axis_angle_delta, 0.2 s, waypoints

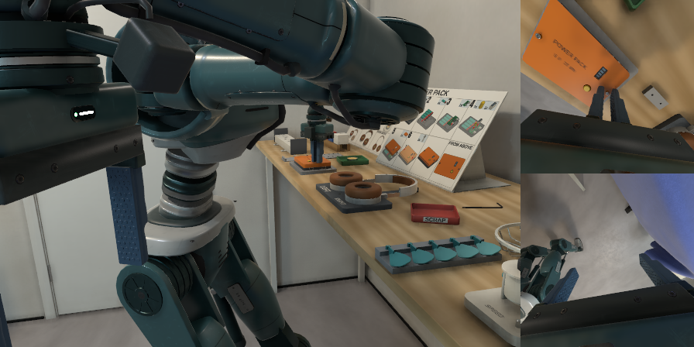R 164 -571 1075, 0 0 -100, 0 -100 0, 110. L 135 614 897, 0 0 -100, 83 -56 0, 13. Base. Camera 340 -756 1200, -28 93 -24, 96 28 -4

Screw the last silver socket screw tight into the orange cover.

right position: 0.0 0.0 0.0
left position: 0.0 0.0 0.0; rotation: 0.07 0.16 -0.98 0.1; gripper: 1.0
